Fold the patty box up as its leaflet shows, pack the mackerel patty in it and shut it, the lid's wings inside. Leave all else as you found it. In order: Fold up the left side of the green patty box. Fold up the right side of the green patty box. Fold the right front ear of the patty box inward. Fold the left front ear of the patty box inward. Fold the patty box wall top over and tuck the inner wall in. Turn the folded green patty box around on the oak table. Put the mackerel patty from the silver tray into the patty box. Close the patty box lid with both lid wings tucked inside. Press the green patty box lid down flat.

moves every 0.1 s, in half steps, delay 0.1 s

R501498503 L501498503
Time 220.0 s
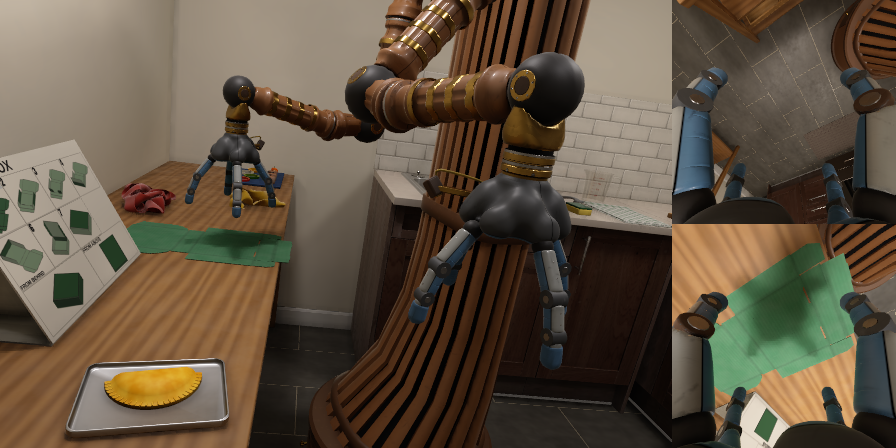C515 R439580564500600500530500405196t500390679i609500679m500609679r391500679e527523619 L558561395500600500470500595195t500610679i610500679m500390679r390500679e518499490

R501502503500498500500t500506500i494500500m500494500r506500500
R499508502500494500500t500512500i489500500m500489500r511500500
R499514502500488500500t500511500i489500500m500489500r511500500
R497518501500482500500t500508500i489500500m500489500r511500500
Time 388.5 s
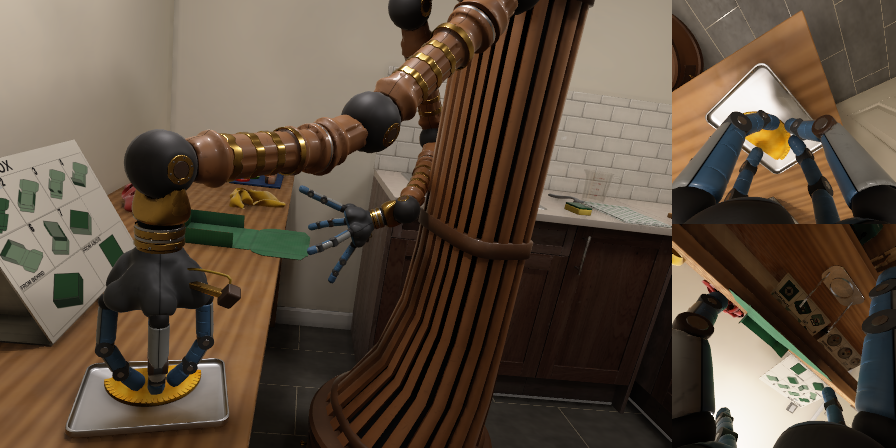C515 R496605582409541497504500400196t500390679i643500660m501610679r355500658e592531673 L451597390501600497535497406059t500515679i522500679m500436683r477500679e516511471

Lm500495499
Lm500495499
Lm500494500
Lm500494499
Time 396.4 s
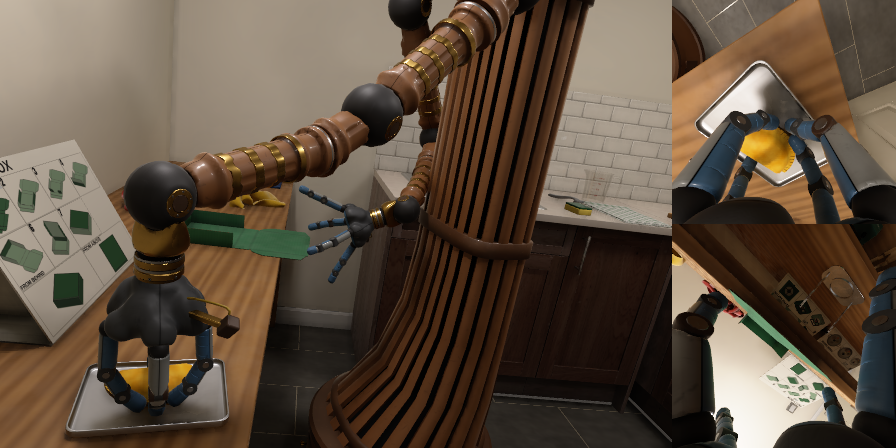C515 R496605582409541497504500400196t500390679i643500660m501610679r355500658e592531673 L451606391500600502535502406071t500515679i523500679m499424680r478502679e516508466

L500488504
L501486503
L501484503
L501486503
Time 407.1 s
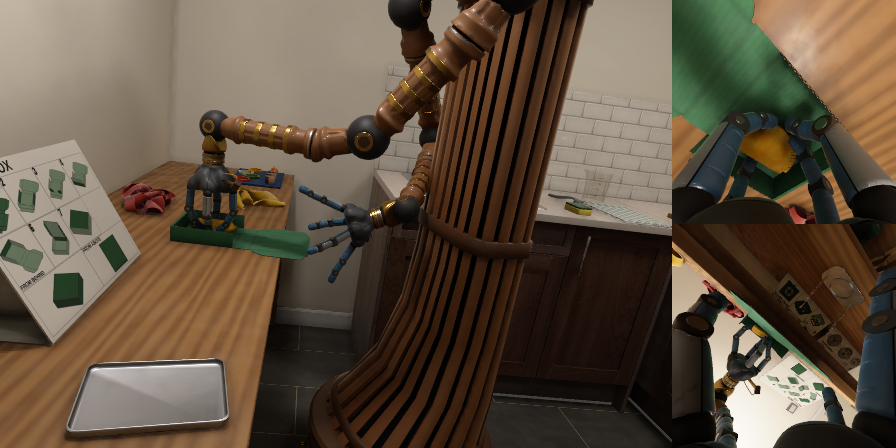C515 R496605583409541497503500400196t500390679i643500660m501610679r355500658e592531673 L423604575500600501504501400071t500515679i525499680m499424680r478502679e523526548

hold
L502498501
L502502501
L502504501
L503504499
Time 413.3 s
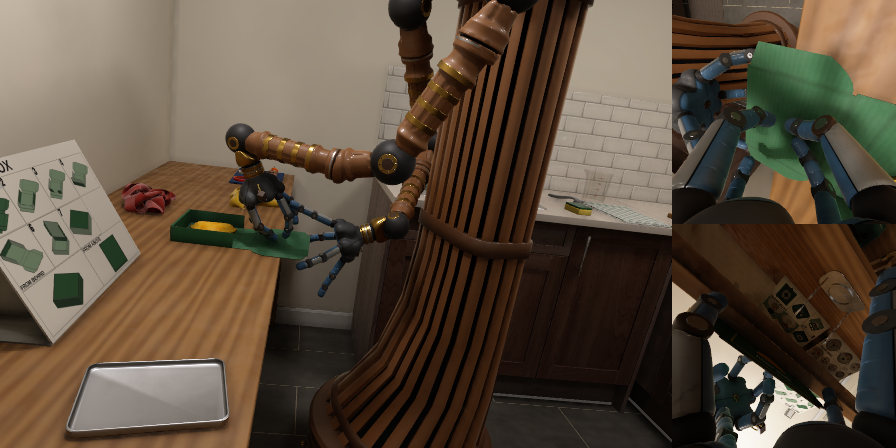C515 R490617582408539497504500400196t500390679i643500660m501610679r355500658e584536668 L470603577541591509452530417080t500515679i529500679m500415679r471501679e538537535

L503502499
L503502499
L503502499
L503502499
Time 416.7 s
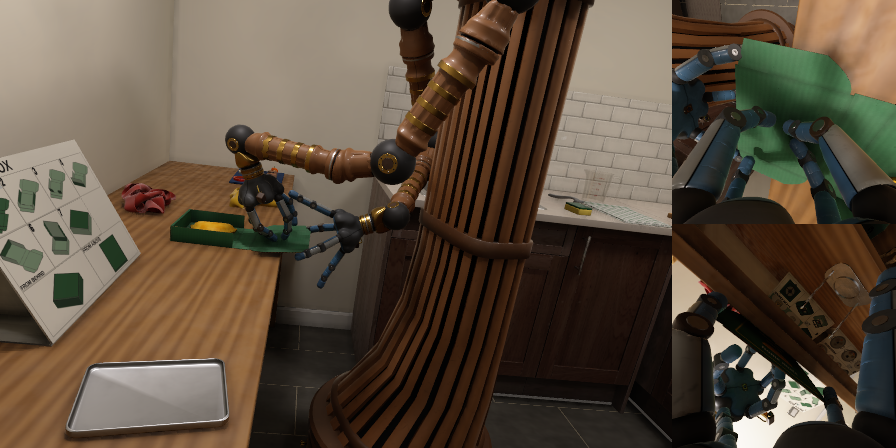C515 R488609581408540498502500400196t500390679i643500660m502610679r355500658e586535669 L469604577541591509452530418076t500511678i529500679m500415679r473499676e538537535

hold
R503492499m494500500
hold
Rm493500500
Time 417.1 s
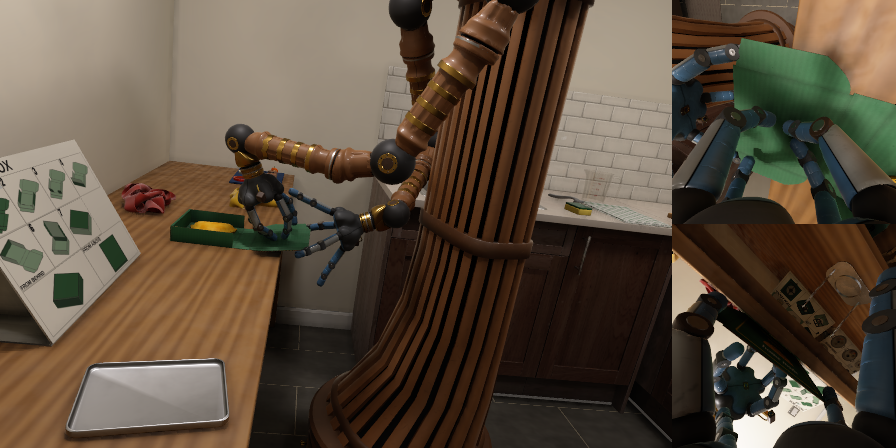C515 R488608581408539498502500400196t500390679i643500660m502610679r355500658e586534669 L469604577541591509452530418076t500511678i529500679m500415679r473499676e538537535

R503496499
R503494499
R503490499
R503488499m493499500
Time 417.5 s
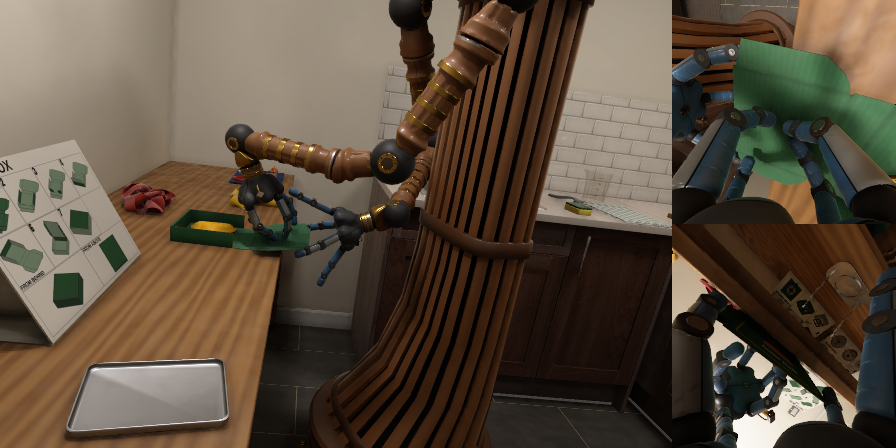C515 R488608581408539498502500400196t500390679i643500660m501610679r355500658e586534669 L469604577540591509452530418076t500511678i529500679m500415679r473499676e538537535

R503488499
R503488499t500501501
R503488499
R502488501m493500499
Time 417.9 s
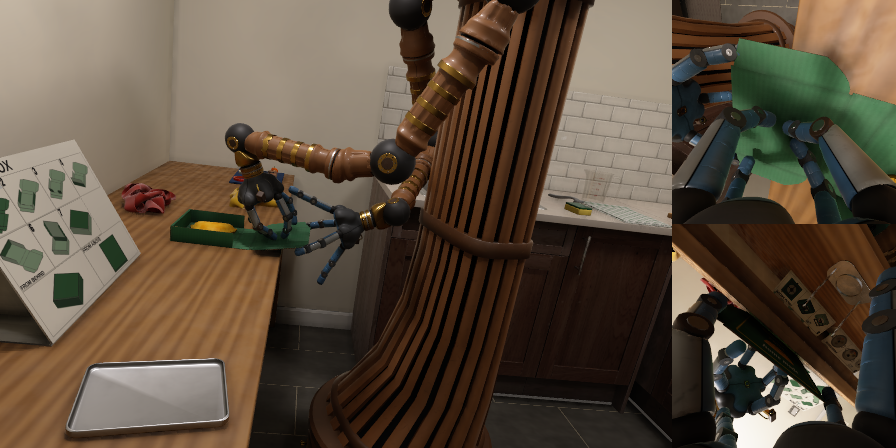C515 R488606581408540498502500400196t500390679i643500660m501609679r355500658e586534670 L469603577540591509452530418076t500511677i529500679m500415679r473499676e538537535

R502488501
R503490499m492500499 Lt500508503r497501503
R503492499t500501500m492500500 Lt500511504r497502503
Lt500514505r496503503
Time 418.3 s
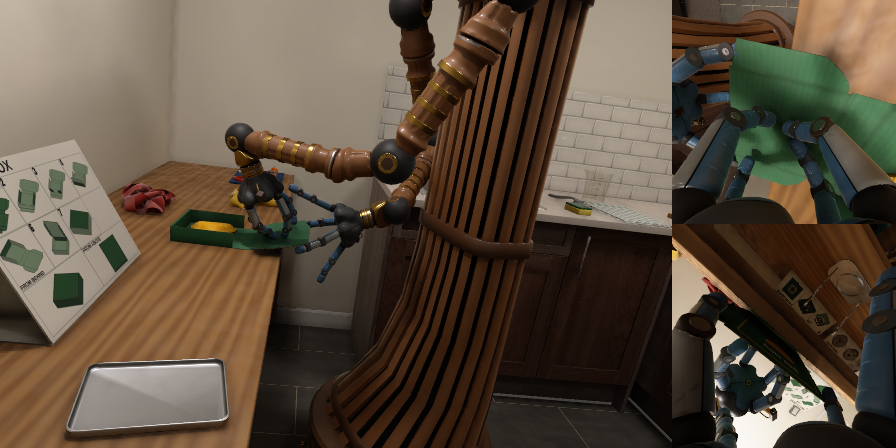C515 R488605581408539498502500400196t500390679i643500660m500610678r355500658e587534670 L468603577540591509452530418075t500510676i529500679m500415679r475499676e538537535

Lt500518507r494505504
Lt500521509r491506504
Lt500519509r489506504
R503492499t500501499
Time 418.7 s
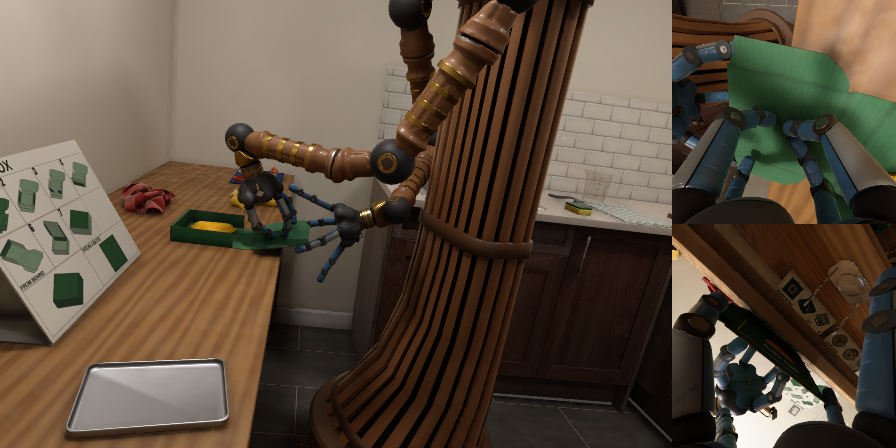C515 R488605581408539498502501400196t500391679i643500660m500610678r355500658e587534670 L468603577540591509452530418077t500512676i529500679m500415679r476500675e538537535

Rt500500499 L514524497t500503504r494500503
R503492499 Lr494499503
R503492499 L514524497r493499504
R503490499 L515524500r493503504
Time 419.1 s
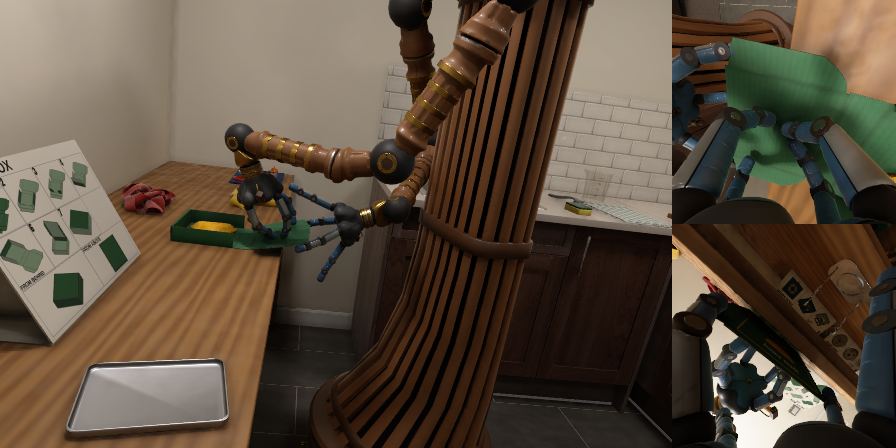C515 R488605581408539498502500400196t500391678i643500660m500610679r355500658e587534671 L468603577540591509452529417073t500508675i529500679m500415679r475497675e538537535

Rm493500500 Li501500500r492506504
R503490499 L517526501i501500501r492509504
Rt500500501
R501490498 L517528501r496505503
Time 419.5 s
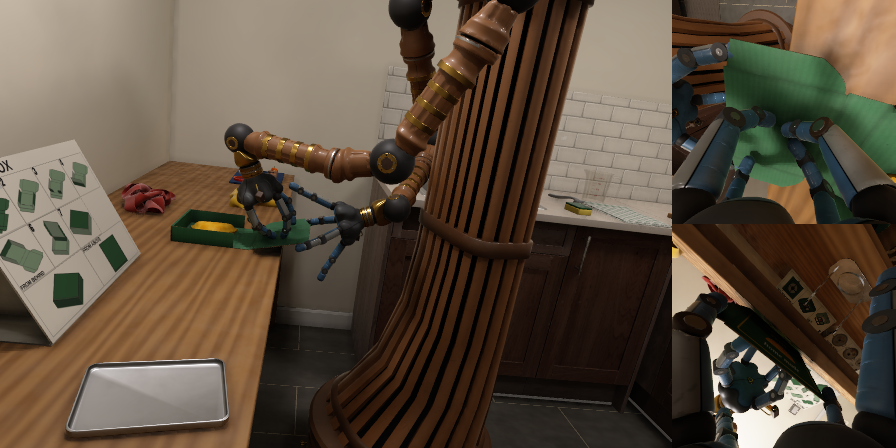C515 R488604581408539498503500400196t500390678i643500660m500609679r355500658e587533671 L468604576540591509452529417073t500508675i529500678m500415679r475497675e538537535

Li501501501r496507503
Lr495509503
hold
Rt500501500m492501500 Li502501501r494509503
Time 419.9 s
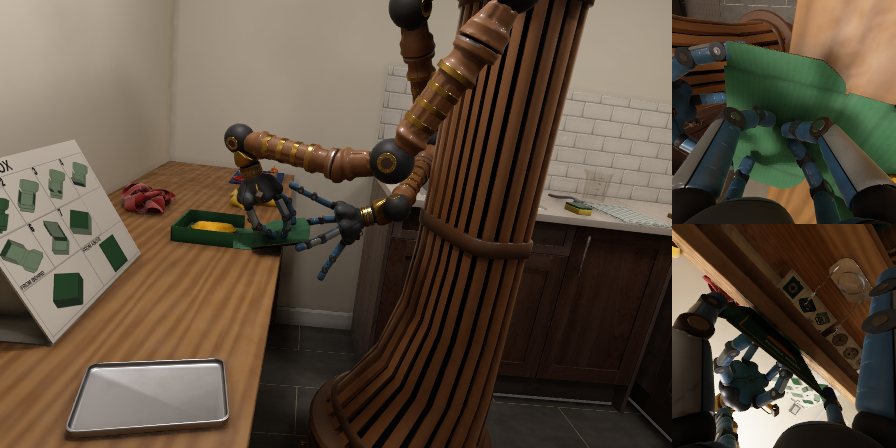C515 R488603581408539498502500400196t500390679i643500660m501609679r355500658e587533671 L468604577540591509452529417073t500508675i530500679m500415679r476497675e538537535

Lr493509504
hold
Rm491498500
Li500499500r496504503
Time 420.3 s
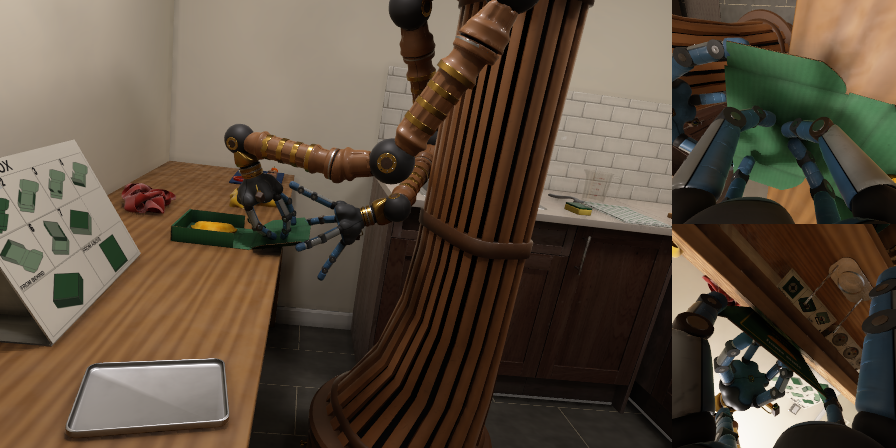C515 R488603581408539498503500400196t500390679i643500660m500612679r355500658e587533671 L468604577540591509452529418073t500508675i530500679m500415679r476498674e538537535

Rm492497500 Lr495507503
Lr494509503
Rt500502501
Rm493497501
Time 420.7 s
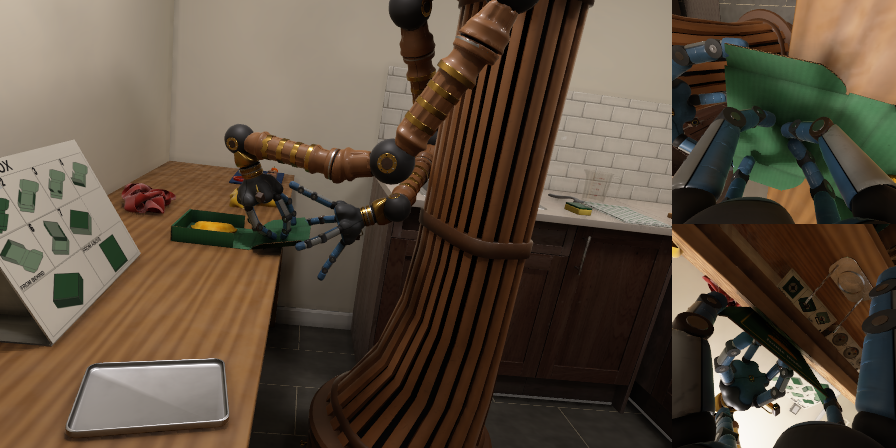C515 R488603581408539498502500400196t500390679i643500660m499611678r355500658e587533671 L468604577540591509452530418073t500508675i530500679m500415679r476498674e538537535

Li501501500
Rm494497501
Li500501500r496502503
Rm494496501 Lr496504503
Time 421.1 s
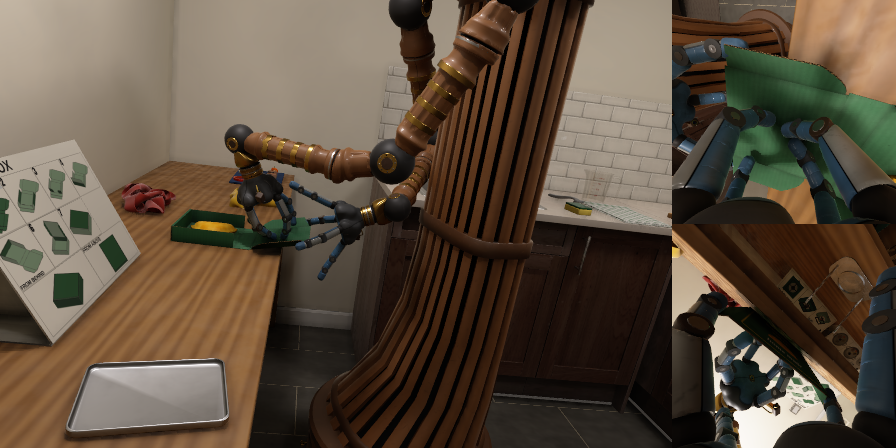C515 R488603581408539498502500400196t500390679i643500660m499611678r355500658e587533671 L468604577540591509452529418073t500508675i530500679m500415679r476498674e538537535

Lr496505503
R500496500m495496501 Li499500500r495507503
R500494500 Lr494509503
R499492502
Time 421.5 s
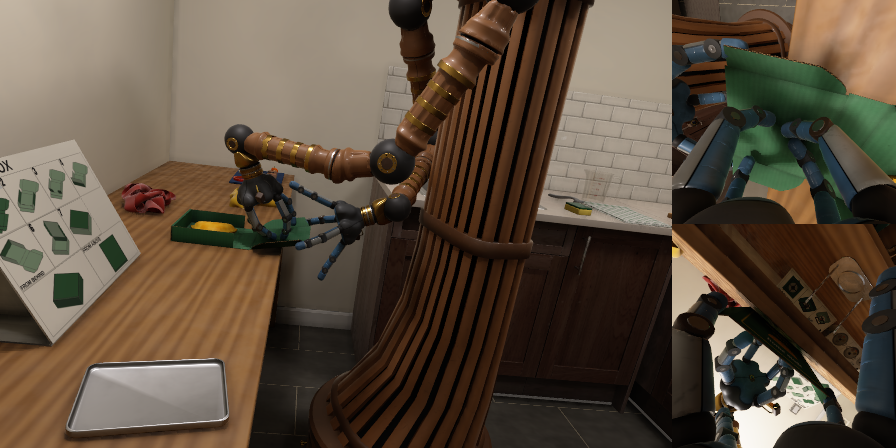C515 R488603581408539498502500400196t500390679i643500660m499610678r355500658e587533671 L468604577540591509452529417073t500508675i530500679m500415679r476498674e538537535

R497492501m495497501
Rm495497502
R500494500 Lr496500503
Li501500500r496498503
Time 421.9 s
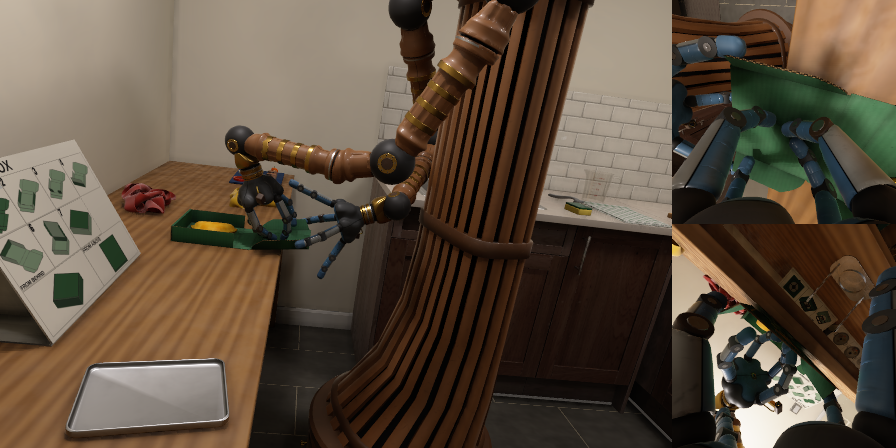C515 R487601581408539498502500400196t500390679i643500660m496610679r355500658e588533671 L469606577541591509452530418077t500512678i529500679m500415679r475503674e538537535

R504500502t500501500m501498501 Lr496495503
Rt500499499m505502499 Lr495494503
Lr494494503
Rt500499500 Lr493496504
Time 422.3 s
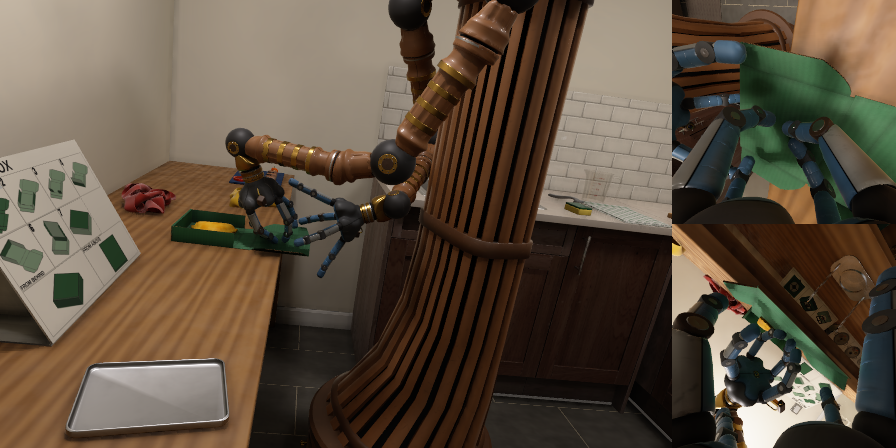C515 R487601581408539498502500400196t500391679i643500660m498608680r355500658e588533671 L470606577541591509452530417075t500510677i530500679m500415679r476498675e538537535

Lr492500504
Lr491505504
R503502499 Lr490509504
hold
hold
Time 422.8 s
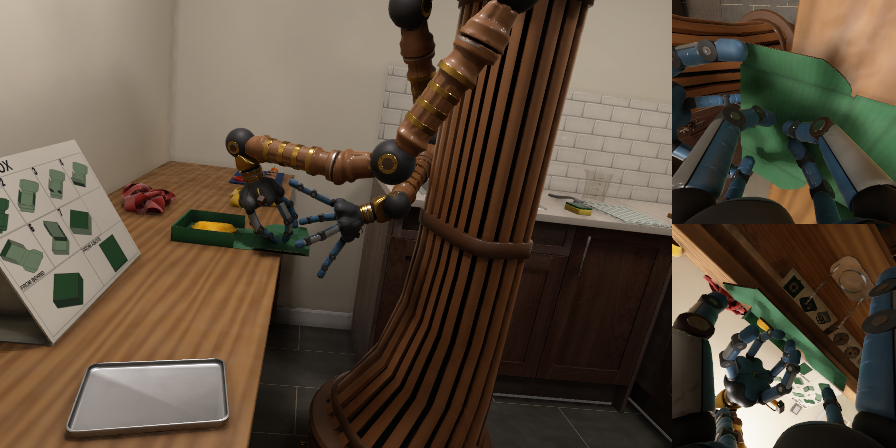C515 R488602581408540498502500400196t500390679i643500660m500610679r355500658e588533671 L470606577541591509452530418076t500511677i530500679m500415679r475497675e538537535

hold
Rt500493497m500505498
hold
Rt500493497m500505498
Rt500493496m500504498
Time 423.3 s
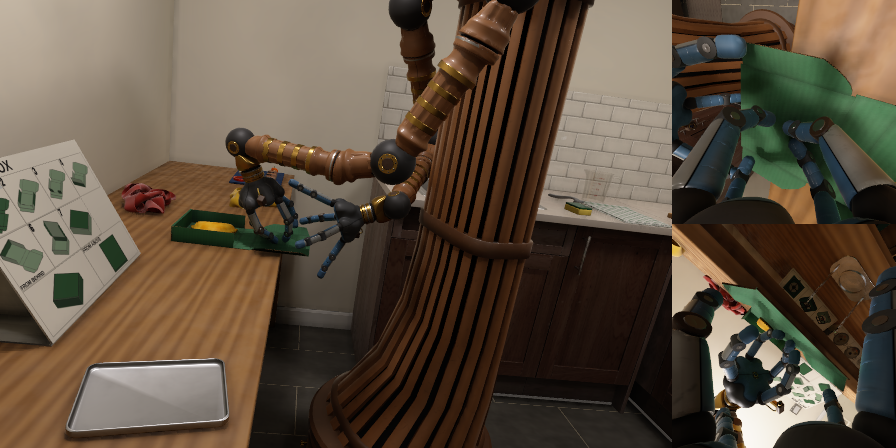C515 R487602581408540498502500400196t500384676i643500660m500613678r355500658e588533671 L470606577541591509452530418076t500511677i530500679m500415679r475498675e538537535

Rt500493496m500504498
Rt500493496
Rt500493496m500504498
Rt500493496
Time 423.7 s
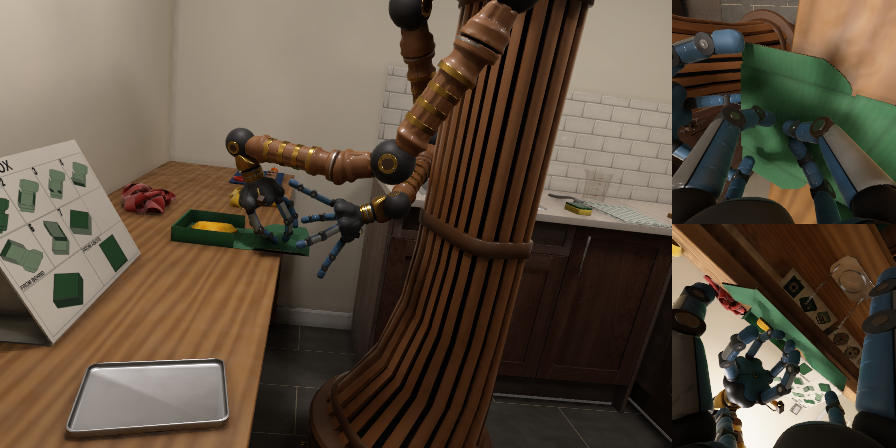C515 R488602581408540498502500400196t500376672i643500660m500617676r355500658e588533671 L470606577541591509452530418076t500511677i530500679m500415679r475498675e538537535

Rt500494496m500503498
Rt500495496m500503498
Rt500495496m500503498
Rt500495496m500504498
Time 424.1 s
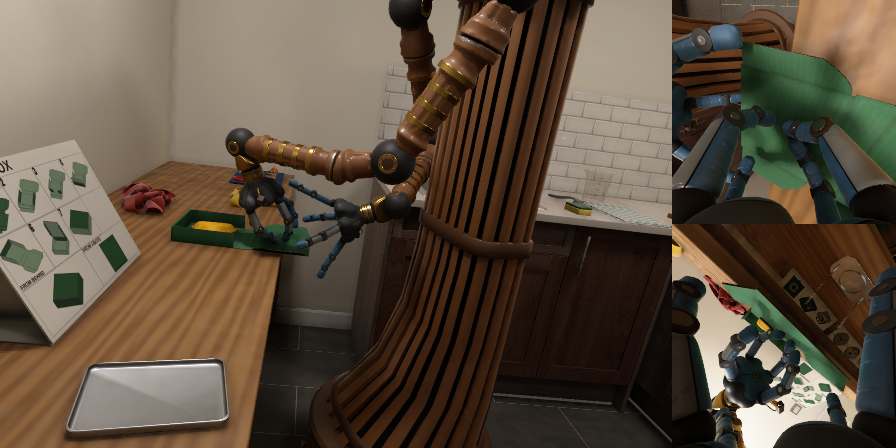C515 R488602581408540498502500400196t500368667i643500660m500621673r355500658e588533671 L470606577541591509452530418076t500511677i530500679m500415679r475498675e538537535

Rm500504498
R503500499t500499499m500504498
R503502499t500497498
R503504499m500502498
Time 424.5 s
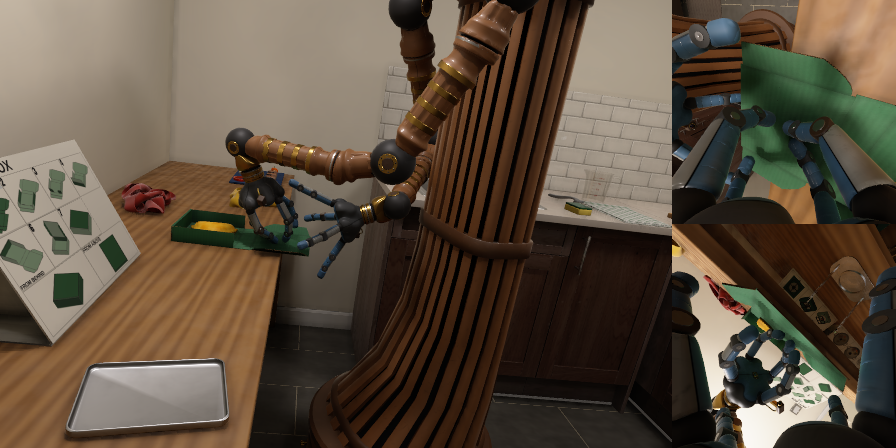C515 R488602581408540498502500400196t500363663i643500660m500626671r355500658e588533671 L470606577541591509452530418076t500511677i530500679m500415679r475498675e538537535

R503506499t500497498
R503508499t500497497m500502498
R503508497m500504497 L503510497
R503508497t500498499m500505497
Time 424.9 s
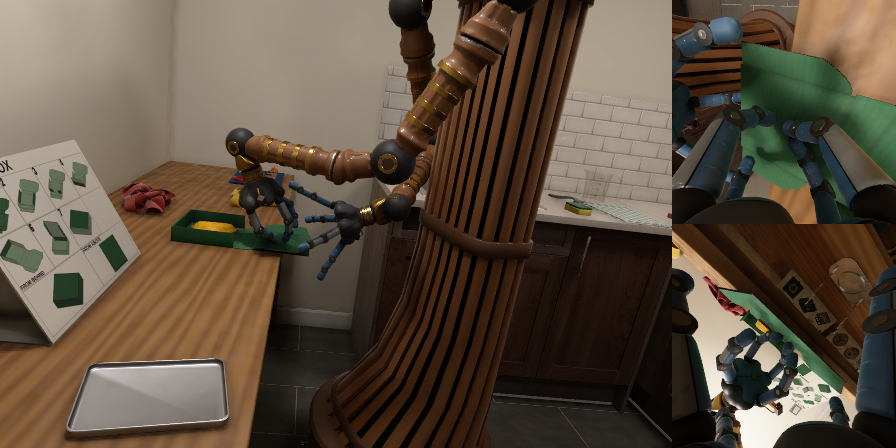C515 R488604581408540498502500400196t500360660i643500660m500627669r355500658e587533671 L470606577541591509452530418076t500511677i530500679m500415679r475498675e538537535

R503508499t500500501m500505497 Lr497503503
R501506498t500500501m500505497 Lr497505503
R501506498t500500499 L504512495r497507503
R503508499t500500499 L506512496r495509503
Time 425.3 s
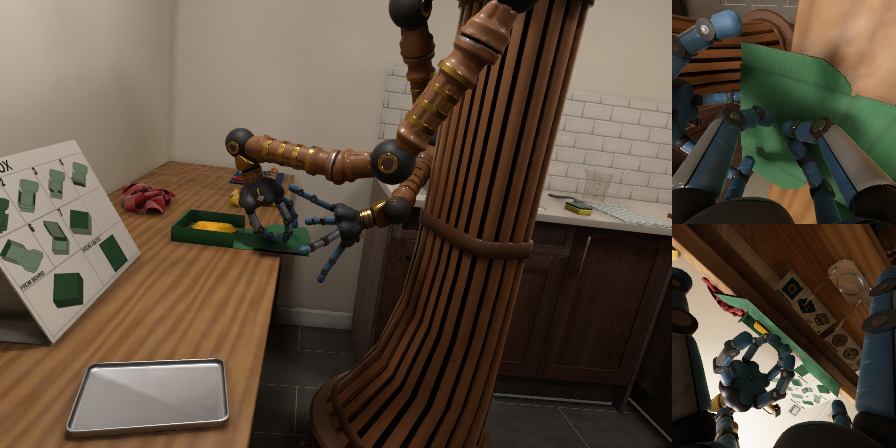C515 R488606581408540498502500400196t500359660i643500660m500634665r355500658e587534670 L470606577541591509452530418075t500510677i530500679m500415679r476498675e538537535

R503508499m500501499 Lr493509504
R503506499t500501501 L505512498r490509504
R503506499
R503504499t500500501
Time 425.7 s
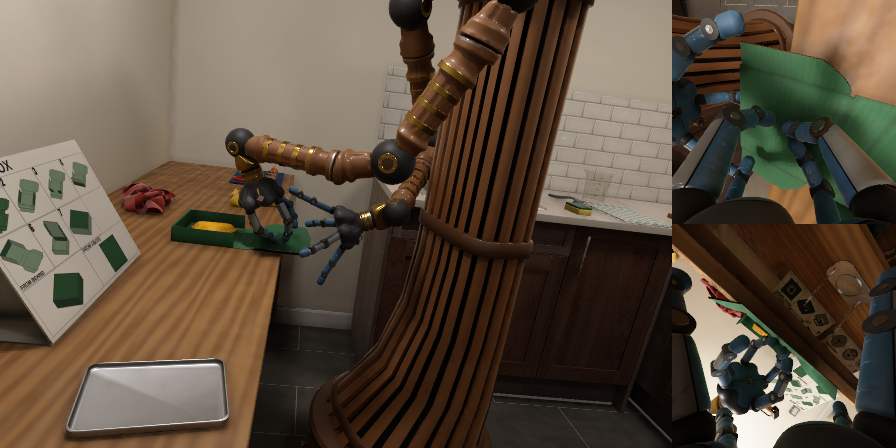C515 R488607581408539498502500400196t500359660i643500660m500635665r355500658e586534670 L470606577541591509452530418075t500510677i530500679m500415679r477498675e538537535

R503504499t500499499
R503502499
hold
hold
Rt500501501
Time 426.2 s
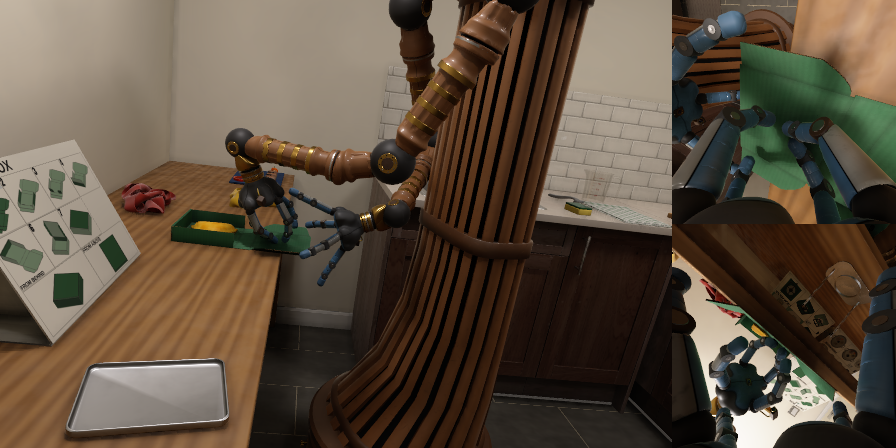C515 R488608581408540498502500400196t500358659i643500660m500635664r355500658e586534669 L470606577541591509452530418075t500510677i530500679m500415679r476498675e538537535

Rt500525516i503500497m500472514
R500500500t500537520m500469515
R500502500t500531515
R499506502t500518509i503500497m503477510
Rt500513506i500500499m505464512r503500502
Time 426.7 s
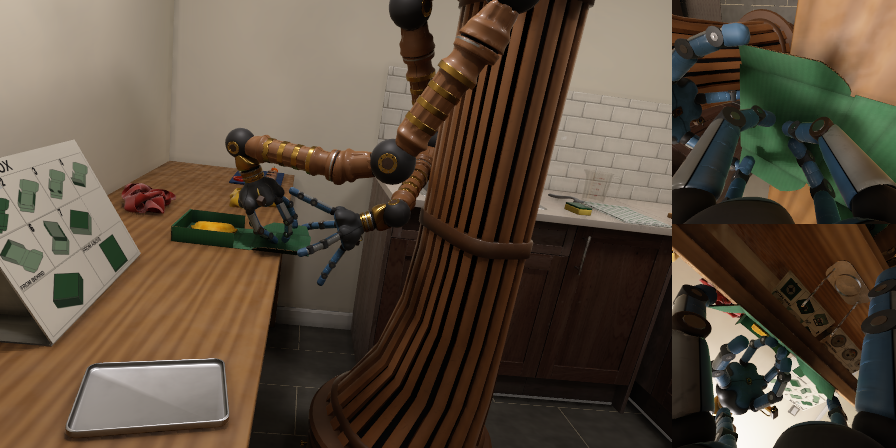C515 R489608580408540497503499400196t500386676i642500661m497622672r355500658e586534670 L470606577541591509452530418075t500510677i530500679m500415679r476499675e538537535

R496504505t500517506i497500503m506450513r507500506
Rt500520505i494500505m506447512r509500508
Rt500517504i494500505m507451510r508500506
R497500501t500517502i493500505m501473502r506500504
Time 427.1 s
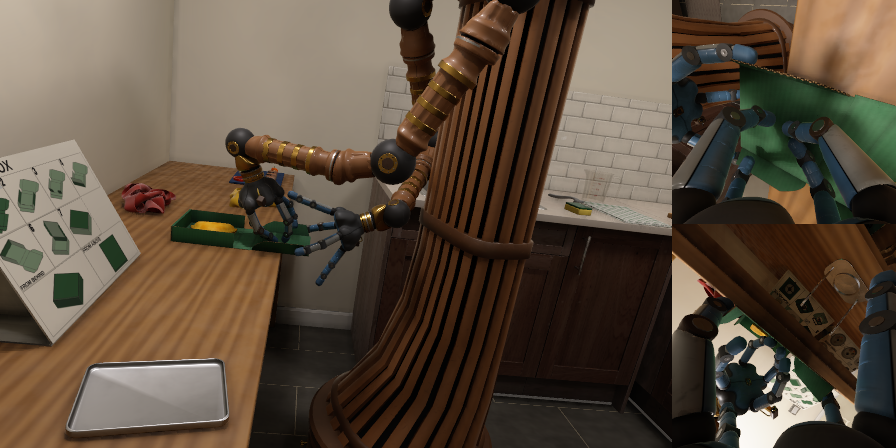C515 R488608581408539497503499400172t500401682i637500665m500592683r364500666e586534670 L470606577541591509452530418075t500510677i530500679m500415679r476499675e538537535

R497500503i494500504m501478501r506500504
R497498503t500514501i496500503m501482501r506500504
Rt500509499i495500503m501487499r507500504
Rt500504499m500493499
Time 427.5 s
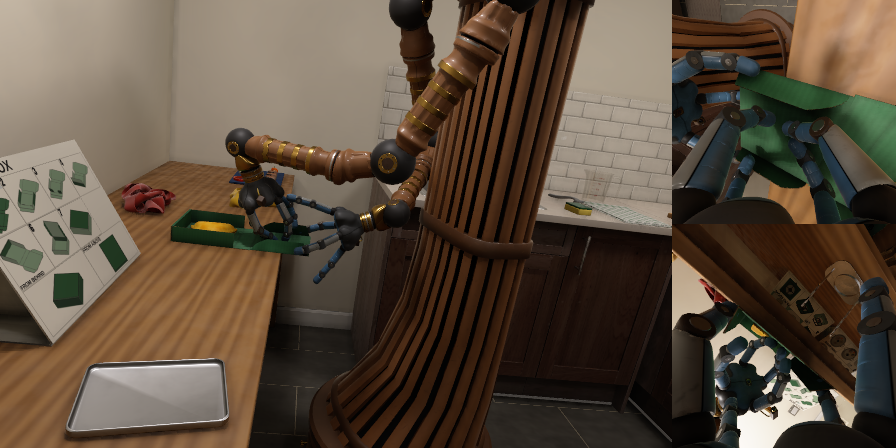C515 R488608581408540497503499400163t500406682i631500670m500588683r370500670e586534670 L470606577541591509452530418075t500510677i530500679m500415679r476499675e538537535

Rt500500499i498500501m500498499r504500502
Rt500498500i497500501m500501500r504500502
Rt500497500i499500501m500502500r503500501
R501500498t500497500i500500499m501502500r500500499
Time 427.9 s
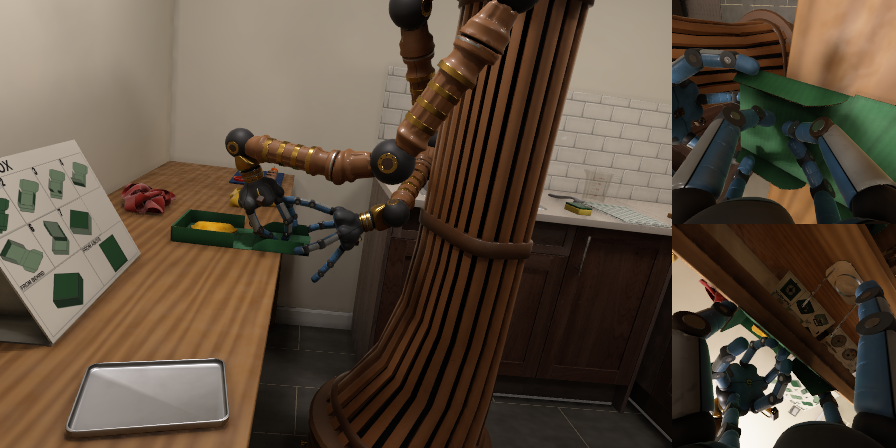C515 R488608581408540498502499400172t500403680i625500673m499594681r378500674e586534670 L470606577541591509452530418075t500510677i530500679m500415679r476499675e538537535

Rt500498499i503500498m501501499r494500496
Ri507500495m501501499r490500494
Ri509500494r489500494
Ri508500494r490500494
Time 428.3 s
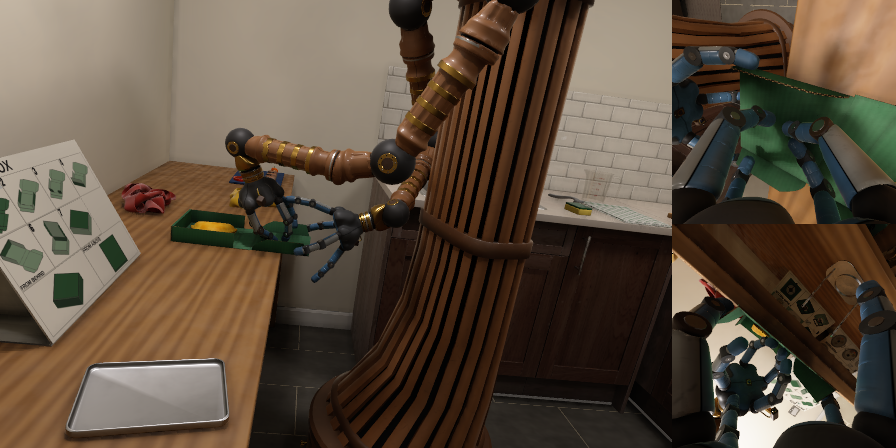C515 R488608581408540498502499400180t500399679i630500670m500598679r372500670e586534670 L470606577541591509452530418075t500510677i530500679m500415679r476499675e538537535

Rt500499500i507500495m500499500r492500495
Ri506500496m500499500r494500496
Ri505500496r495500496
Rt500501500i504500497m500499500r496500497
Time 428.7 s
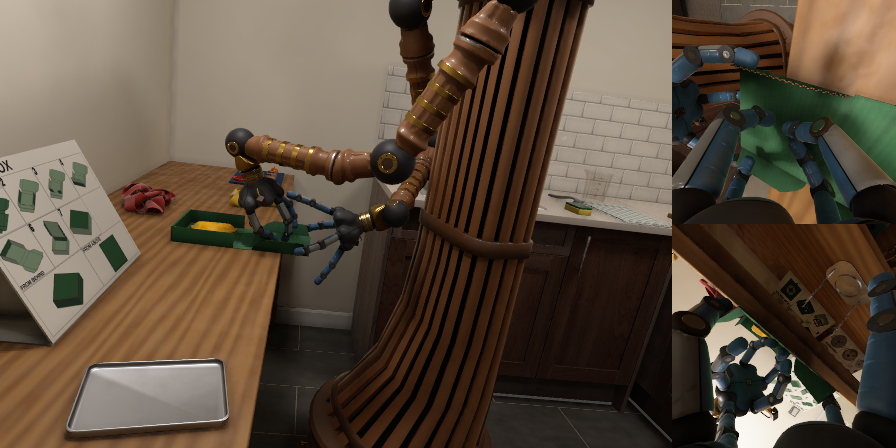C515 R488608581408540498502500400183t500397679i638500664m500600679r362500664e586534669 L470606577541591509452530418075t500510677i530500679m500415679r476499675e538537535

Rr496500497
Ri503500498m500499501
hold
Ri501500499r498500498
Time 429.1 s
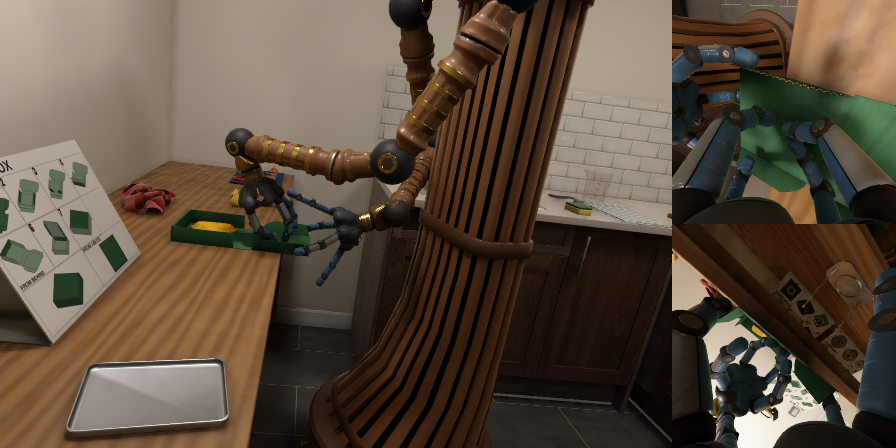C515 R488608581408540498502500400184t500397678i643500660m500601679r357500660e586534669 L470606577541591509452530418075t500510677i530500679m500415679r476499675e538537535

Ri501500499r500500499
hold
hold
Rm500499500
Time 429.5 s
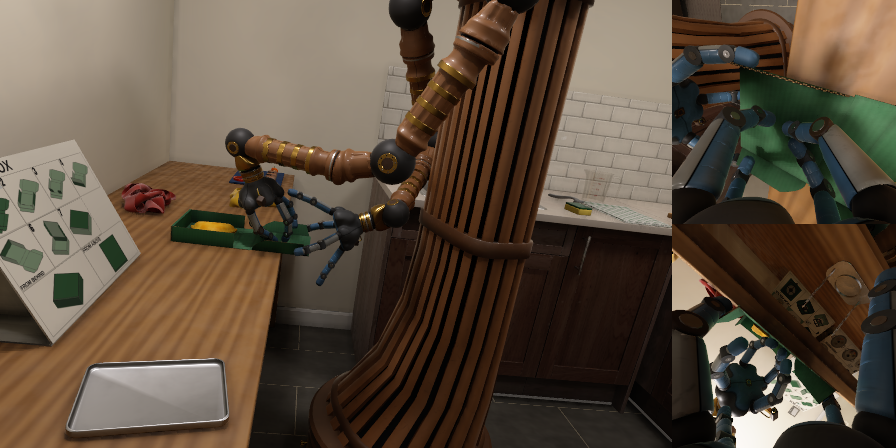C515 R488608581408540498502500400184t500397678i642500661m500601679r357500660e586534669 L470606577541591509452530418075t500510677i530500679m500415679r476499675e538537535

Rr499500500
Ri503500497
hold
hold
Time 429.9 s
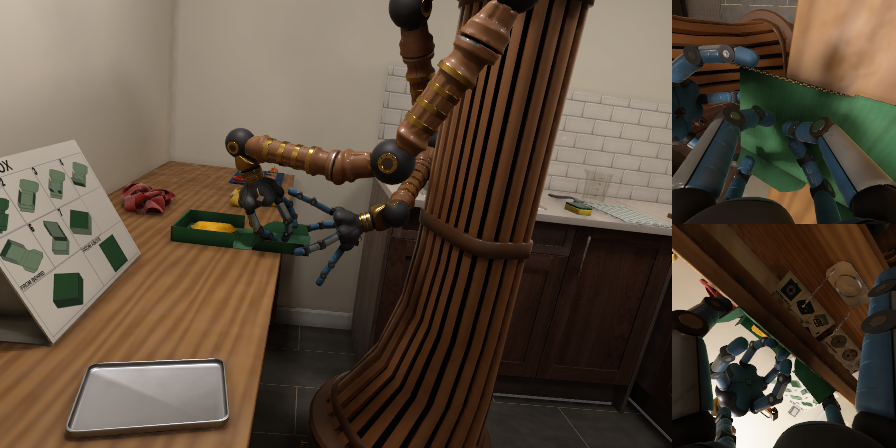C515 R488608581408540498502500400184t500397678i642500661m500601679r355500659e586534669 L470606577541591509452530418075t500510677i530500679m500415679r476499675e538537535

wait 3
Rt500506500m501495500
Rt500504500
Rt500504500m501494500
Rt500506500m501492501
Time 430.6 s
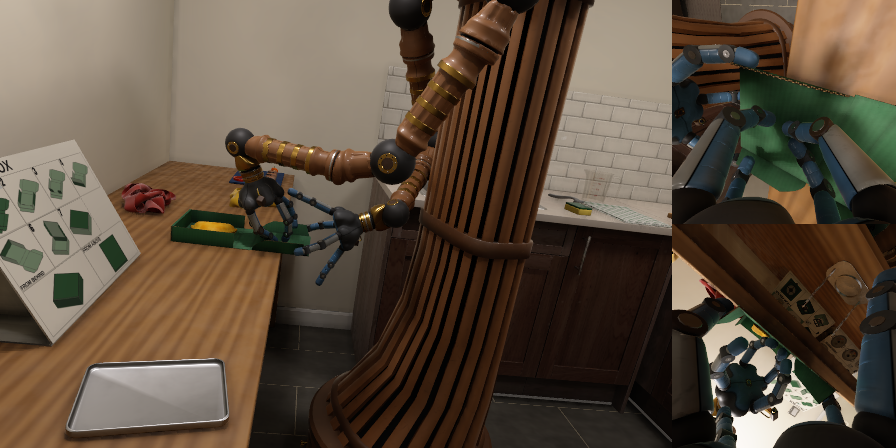C515 R488608581408540498502500400180t500400678i641500662m500599678r356500659e586534669 L470606577541591509452530418075t500510677i530500679m500415679r476499675e538537535

Rt500507501m501489502
Rt500509501m501488502
Rt500511502m501488502
hold
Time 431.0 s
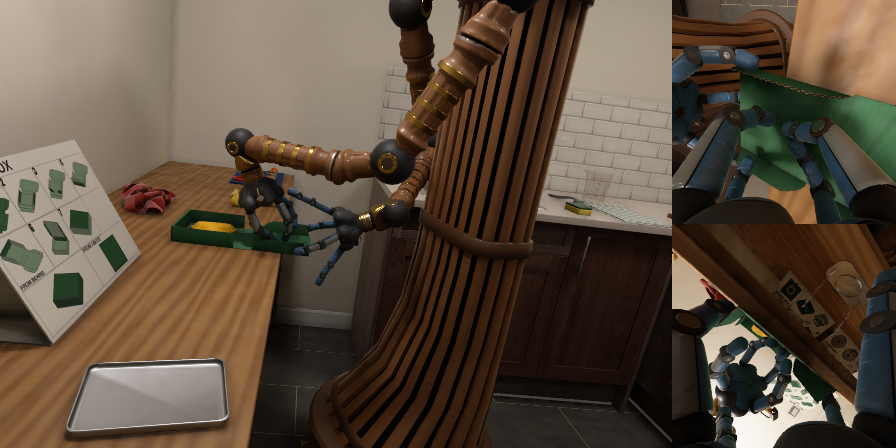C515 R488608581408540498502500400174t500402678i641500662m500596679r356500659e586534669 L470606577541591509452530418075t500510677i530500679m500415679r476499675e538537535

hold
hold
hold
hold
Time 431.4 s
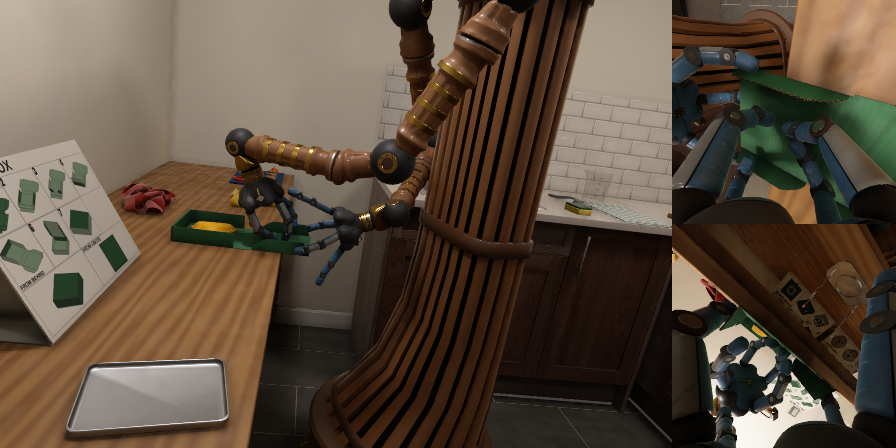C515 R488608581408540498502500400170t500405679i641500662m500594679r356500659e586534669 L470606577541591509452530418075t500510677i530500679m500415679r476499675e538537535

hold
Rt500496500m500501500
Rt500495500i504500497m501501500
Ri494500505
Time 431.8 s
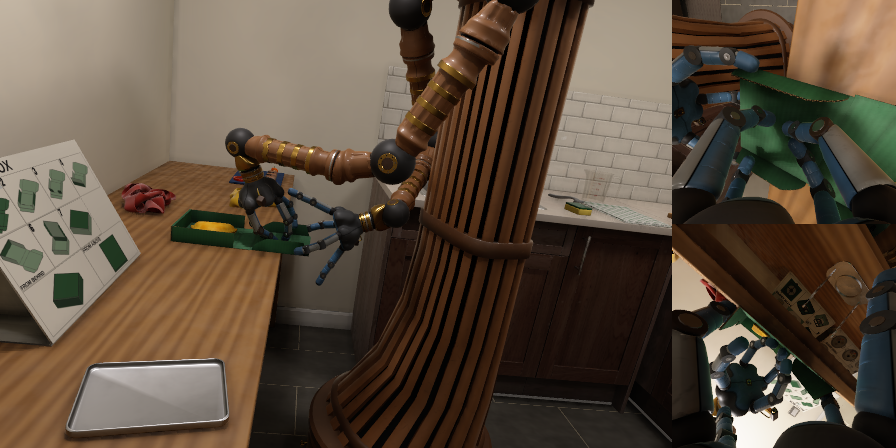C515 R488608581408540498502500400174t500402679i641500662m499596679r356500659e586534669 L470606577541591509452530418075t500510677i530500679m500415679r476499675e538537535

Rt500497500i489500508m502498500
Rt500499500i489500508m502495500
Rt500502501i489500508m502492501
Rt500508501i488500507m502490501
